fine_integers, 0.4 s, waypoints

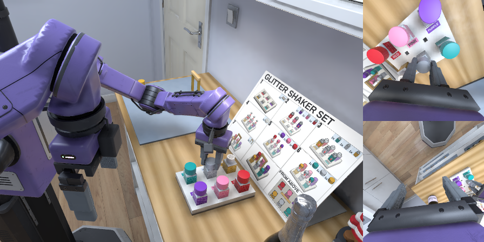R 333 -260 323, 0 0 -100, 0 100 0, 94. L 531 56 80, 0 0 -100, -93 37 0, 34. Base. Camera 490 -527 654, -7 81 -59, 100 9 1
33336,-26048,32331,-10,31402,8,9400,53148,5562,7986,-17690,25947,66,3410,0,0,0

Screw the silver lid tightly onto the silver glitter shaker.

33443,-26054,32300,-9,31411,12,9400,53162,5564,7830,-17576,26024,69,4710,8,1,-5
